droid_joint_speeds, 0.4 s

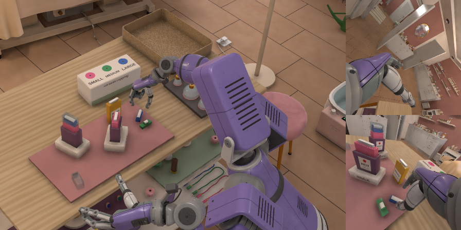R joints 62 74 -44 60 112 -49 -29, 506 -541 86, 0 24 -97, 100 0 0, 29, tips 15 16 124, 15 77 126, 6 43 74, -10 40 66. L joints 67 79 22 136 71 -87 141, 417 310 588, 82 -57 -7, -53 -80 26, 96, tips 15 12 123, 21 -106 124, 4 -106 125, -13 -107 122. Torso joints 430. Base. Camera 163 1115 1697, 9 -71 -70, -98 -18 6

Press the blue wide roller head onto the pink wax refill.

[0.02, -0.05, -0.14, -0.07, 0.09, 0.12, -0.07, 0.74, 0.000, 0.008, 0.000, 0.000, -0.007, 0.000, 0.000, 0.000, 0.000, 0.000, 0.000, 0.000, 0.01, 0.01, -0.01, 0.00, 0.00, 0.01, 0.00, 0.00, 0.000, 0.000, 0.000, 0.000, 0.000, 0.000, 0.000, 0.000, 0.000, 0.000, 0.000, 0.000, -0.001, 0.000, 0.000, 0.000]
